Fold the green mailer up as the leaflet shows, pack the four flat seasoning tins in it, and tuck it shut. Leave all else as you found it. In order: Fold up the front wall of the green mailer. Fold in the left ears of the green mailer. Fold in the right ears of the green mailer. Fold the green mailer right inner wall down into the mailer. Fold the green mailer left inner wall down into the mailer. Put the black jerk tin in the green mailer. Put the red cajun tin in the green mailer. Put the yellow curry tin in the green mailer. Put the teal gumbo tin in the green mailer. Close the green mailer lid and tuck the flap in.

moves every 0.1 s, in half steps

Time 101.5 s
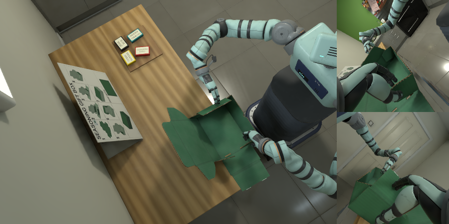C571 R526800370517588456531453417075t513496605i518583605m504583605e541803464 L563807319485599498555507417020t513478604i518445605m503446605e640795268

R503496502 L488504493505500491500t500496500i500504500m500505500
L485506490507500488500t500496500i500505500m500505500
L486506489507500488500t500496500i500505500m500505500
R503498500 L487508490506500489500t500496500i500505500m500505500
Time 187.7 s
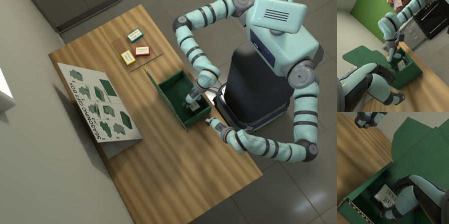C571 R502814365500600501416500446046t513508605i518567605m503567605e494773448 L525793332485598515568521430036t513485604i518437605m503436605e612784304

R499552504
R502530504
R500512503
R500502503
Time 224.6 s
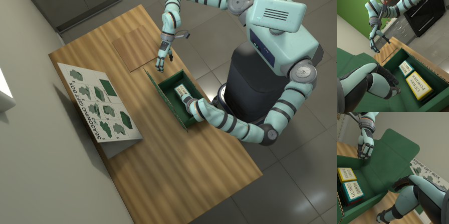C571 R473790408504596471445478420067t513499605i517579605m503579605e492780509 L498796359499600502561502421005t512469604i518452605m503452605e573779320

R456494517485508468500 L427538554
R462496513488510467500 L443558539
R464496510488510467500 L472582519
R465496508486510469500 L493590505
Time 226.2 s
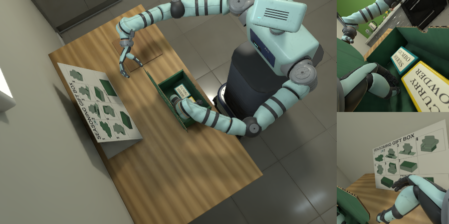C571 R435790399559545433421514440067t513499605i517579605m503579605e486788483 L483823369500600500561500421004t512469604i518453605m503452605e564793330

R525498436 Lt501490497i500506498m500503499
R527496455 Lt501494498i500504499
R515498481 Lt501496499i500501500m500500499
Lt500503501i500495501m500498501
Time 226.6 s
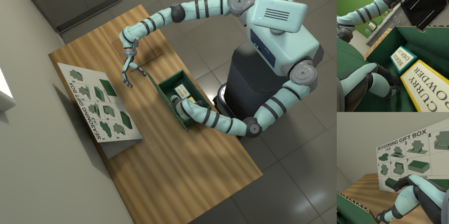C571 R440790389558546433421513440067t513499605i517579605m503579605e487788479 L483823369500600500561500421000t513466604i518457604m504455604e564793330

hold
L500498500500500500500t500504501m500498501
Li500498501
R503496500
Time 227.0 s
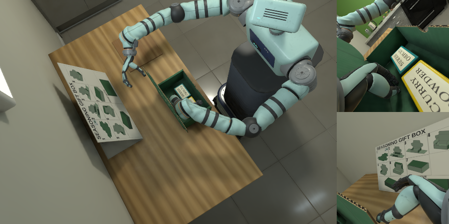C571 R439790390558546433421513441067t513499605i517579605m503579605e486788479 L483823369500600500561500421004t513469604i518452605m503453605e564793330

R506496499 L504500501
Lt499502501
L503504500
R503498500 L502512501
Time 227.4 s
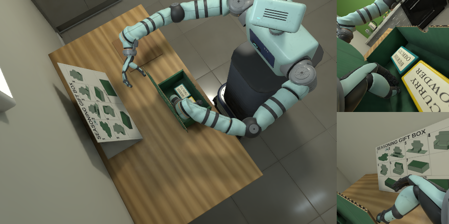C571 R439790389558546433421513441067t513499605i517579605m503579605e486788479 L483823369500600500561500421004t513469605i518453605m503452605e564793330

R502500501 L502520501
L502522501
hold
hold
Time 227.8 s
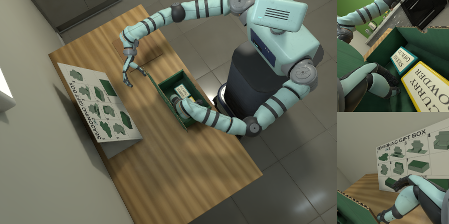C571 R440790390558546433421513441067t513499605i517579605m503579605e487789479 L483823370499600500561500421005t511469605i518453605m503452605e564793331

hold
hold
Lt502501500
R497500498 Li500498500
hold
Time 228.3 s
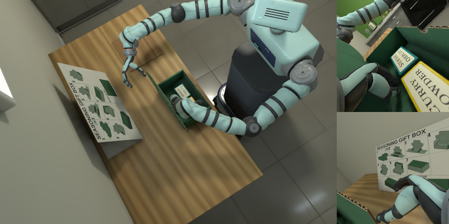C571 R439791389558546433421513441067t513499605i517579605m503579605e487789478 L483823370500600500561500421005t512470604i518453605m503452605e563793331

R498500499
Lt503500501
hold
Ri501499500m500499500
R508498509t500504500i501495500m500495500
R523496523501500498500 Li501499501
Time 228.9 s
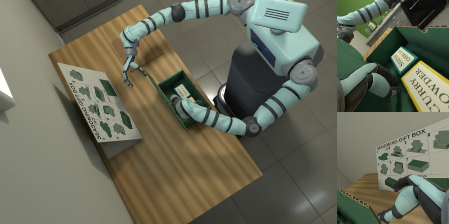C571 R441791391558546433421513441062t513501605i518576605m503576605e487789480 L483823369500600500561500421005t512469604i518452605m503452605e563793331

R533494526t500504500i500495500m500495500 Lt503501501
R540494521500500500500t500504500i500497500
R544492512499500502500t500505500i500496500m500498500 Li500499501
R546494503t501516498i499488499m500493499
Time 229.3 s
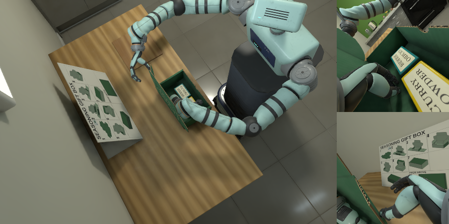C571 R449789395557546432420512441049t512510605i518571605m503572605e488791491 L483823370500600499561500421005t512470605i518453606m503452605e563793331

R550490491500500500500t501498500i500499500m500499500 Lt503500500
R555482479t501493500i500503500 L501522498
R550480468t501486500 Li500497500
R542480459t502488500 Lt503499500
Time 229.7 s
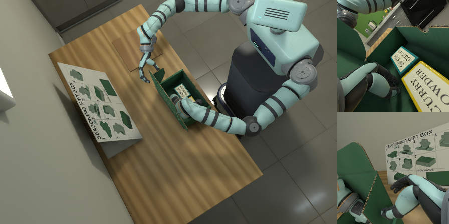C571 R460786390557546432420512442050t511508604i518572605m503571605e488790494 L483823370500600499561500421006t512470605i518453605m503452605e563793331

R529480447t503491500
R514482440501500498500t503494500 Lt504498500
R506488457t503497500
R502496481t503500500
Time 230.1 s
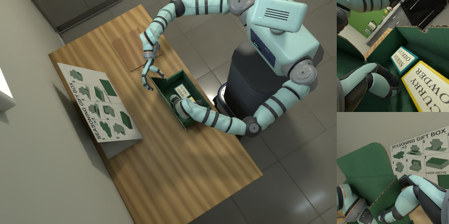C571 R464783380557546433420513441058t512501604i518572605m503572605e487787486 L483823369500600500561500421005t512469604i518452605m503452605e563793331

Rt503502501
Rt503503501
Rt502504501
Rt502505500 Li499499501
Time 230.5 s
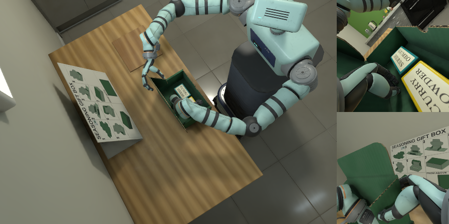C571 R463783380557546432420513441057t513502605i518572605m503572605e487787486 L483823369500600499561500421005t512469604i518452605m503452605e563793331

Rt502505500
R498498499t500499500i500496500m500496500
R497494495500504500500i500495500m500495500
R495490491500506500500t499497500i500495500m500495500
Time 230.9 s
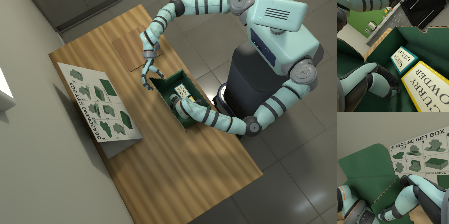C571 R463782379556546431419513443053t512502605i518568605m503568605e487787486 L483823370500600500561500421005t512470605i517453605m503452605e563793331

R495488491500506500500i500495500m500495500 Lt505498500
R497488490500506500500i500495500m500495500 Lt505497500i500497500
R496488492i500495500m500495500
R496490492500504500500i500495500m500495500 Li501497500
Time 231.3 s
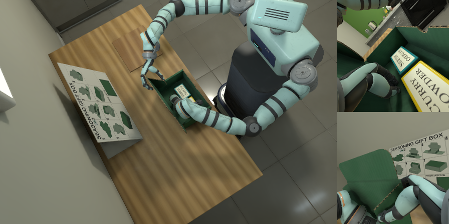C571 R462780378554546430417513445049t511500604i518563605m503562605e486785484 L483823369500600500561500421005t513469605i517451605m503452605e563793331

R497494495i500495500m500495500
Rt501501500i500495500m500495500 Li501499501
Ri500495500m500495500
Ri500495500m500495500 Lt504499500i500500501
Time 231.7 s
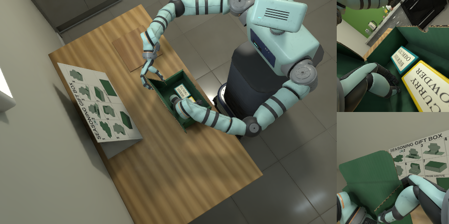C571 R462779377553546429417513446044t511500604i518557605m503556606e486784484 L483823369500600500561500421005t513469605i518452606m503452605e563793331

Ri500495500m500494500
R500498500i500497500m500499500
Rt502516501i500494498m500497498 Li500499500
Rt503533497i499485494m501492496 Lt504498499
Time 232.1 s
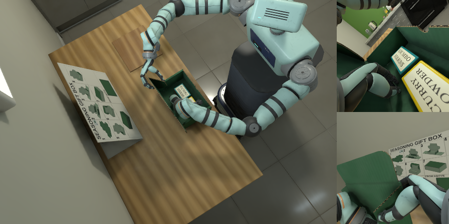C571 R462779377553546429417513446035t512505605i518553605m503553605e486784484 L483823369500600500561500421005t513469605i518452606m503452605e563793331

Rt504547489i499476488m501487493
Ri499478488
Rt503528488i499477489m500486496
Rt501517492i499479491m500488498
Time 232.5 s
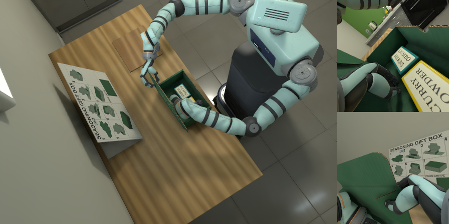C571 R462779377553546429417513446002t513527603i517542602m506543602e486784484 L483823369499600500561500421006t513470604i518452605m503452605e563793331

Rt501514495i499481493m499490499 Lt503497500
Rt501517493i499484492
Rt502523490i499483490m498492496 L500498500
hold
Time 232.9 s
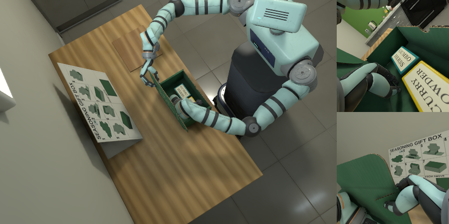C571 R462779377553546429417513446002t513524603i517539603m503540603e486784484 L483823369500600500561500421004t514469604i518452605m503452605e563793331

Rt503529487i498481489m501487494 Lt501499500
Ri497479488m500486494 Lt498501500i499500500
hold
L503496500t498501500
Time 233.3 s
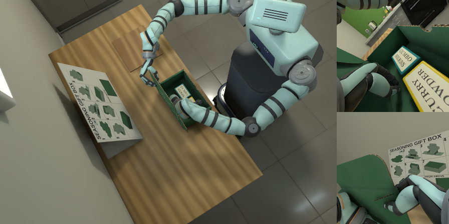C571 R461779377553546429417513446002t513523604i518537603m504538604e486784485 L482823370500600500561500421004t514468604i517452605m503452605e563793331

Ri497481489 Lt498501500
Li501500500
hold
R506500499500504503500t503535483i497480487m502486491 Lt500505500i501496500m500496500
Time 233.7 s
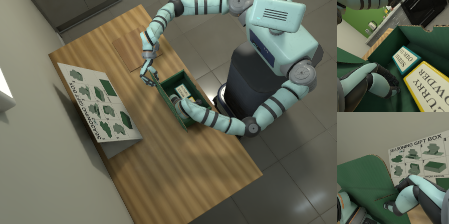C571 R461779377552546429416513447002t512522604i517536603m503537604e486784485 L482823370500600500561500421005t512469604i518452605m503452605e563793331

R506502499499514507500t504538480i496478485m502485489 Lt500510500i500490500m500490500
R508502499497522510500 L506492502t500515500i500485500m500485500
R510504500497526513500m502485489 L513480506t500518500i500482500m500483500
R510504497496526515500i496479486m502484489 L521460509502496501500t500516500i500484500m500485500
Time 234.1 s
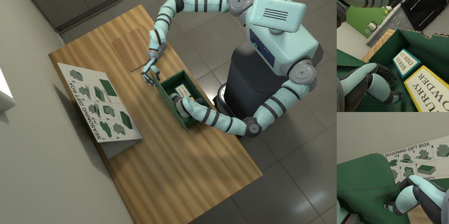C571 R462779378536548420408504461001t512523604i518536603m504538604e487782489 L484820371500600500561500421037t512485605i518435605m503435605e564792330

R510506497494524513500 L528434509503490502500m500490500
R508506496497522510500m502483487 L534416509503486502500
L536406506502482504500
R506508492500504503500t504536482i496477485m502482486 L533404503502480504500
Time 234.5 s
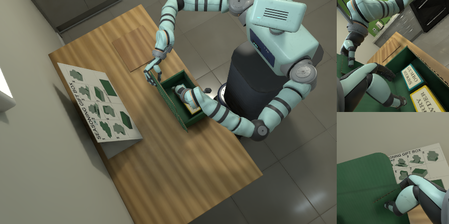C571 R462779378524548416404498472002t512524603i518538604m504538605e487782491 L491801373496600501570503429052t512493605i518428605m503428605e568783324

L528404499503474505500
Rm502481485 L522408497505470507500
R502506494 L515414494504468508500
L510420490504468508500
